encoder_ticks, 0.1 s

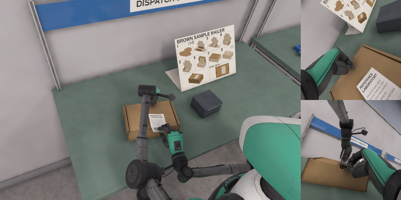R joints 19 17 -66 105 102 82 -76, 468 -16 969, 90 -6 -44, 39 -35 85, 0, tips 16 42 122, 23 55 124, 6 55 124, -10 41 61, -21 40 55. L joints 62 -1 -41 60 42 -70 -10, 612 -69 976, 0 -1 -100, -68 73 0, 0, tips 11 -54 120, 19 -41 121, 2 -54 126, -13 -51 122, -28 -53 109. Torso joints 311. Base. Camera 31 397 1834, 53 -41 -74, -55 -84 7
2260,2244,1295,3243,3209,2981,1178,0,16,42,122,23,55,124,6,55,124,-10,41,61,-21,40,55,2748,2041,1578,2732,2526,1246,1938,0,11,-54,120,19,-41,121,2,-54,126,-13,-51,122,-28,-53,109,311,0,0,2048

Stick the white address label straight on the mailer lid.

2254,2246,1295,3228,3225,2978,1192,0,16,46,121,23,53,124,6,52,123,-10,41,58,-21,40,53,2748,2038,1578,2721,2527,1251,1933,0,18,-70,111,20,-35,118,5,-43,121,-13,-51,122,-28,-54,109,312,0,0,2048
